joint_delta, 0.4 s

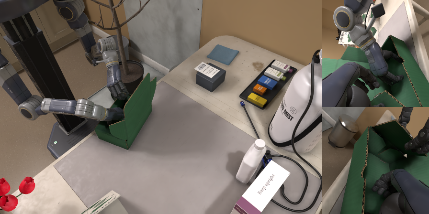R joints -8 34 -19 69 39 -74 -63, 520 47 768, 17 0 -99, 9 100 1, 46, tips 15 16 124, 21 77 125, 4 78 125, -13 78 121, -27 80 109. L joints 33 10 -38 119 24 -78 -56, 474 134 882, 48 17 -86, -50 86 -11, 34, tips 13 -21 124, 20 -68 125, 6 -72 126, -12 -70 122, -29 -70 110. Torso joints 535. Base. Camera 1181 -283 1719, -47 44 -76, 73 68 -6

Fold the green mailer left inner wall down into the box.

R497498495483490504497502t500499500i502504501r500500500l500500500 L501396512522439648584525t503516499i501491500m498494499r499492500l502489499 T499 B500500500
